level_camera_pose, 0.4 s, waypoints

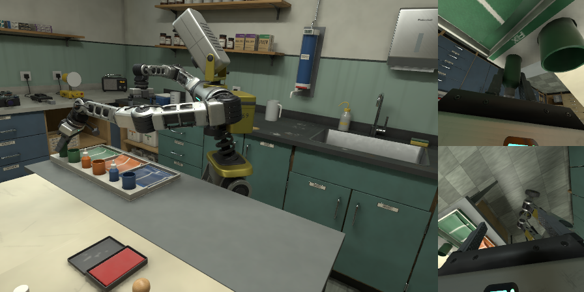R -368 304 1389, 6 100 -6, 76 0 65, 109. L -619 402 1068, -53 85 1, -2 0 -100, 31. Base. Camera 466, 2 31 95, 100 -7 0
R408576597506600494576500565109 L345601517447585501498500400031 B500500500

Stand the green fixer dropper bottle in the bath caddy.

L345602517447585501498500400026
